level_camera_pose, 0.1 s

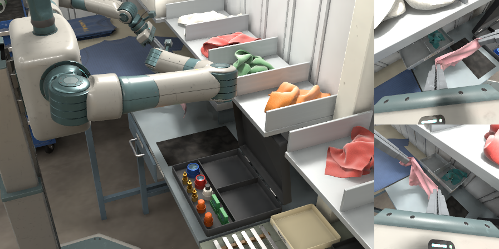R -33 931 1616, 34 69 65, 89 -1 -46, 2. L -101 928 1799, 61 79 -5, -8 0 -100, 3. Base. Camera 1191, -1 58 82, 100 2 0
R492733654534569565589499454002 L475732700561579495492500400003 B500500500

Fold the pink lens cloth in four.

R499735657542565563583500445000 L482735703570572494492500400000
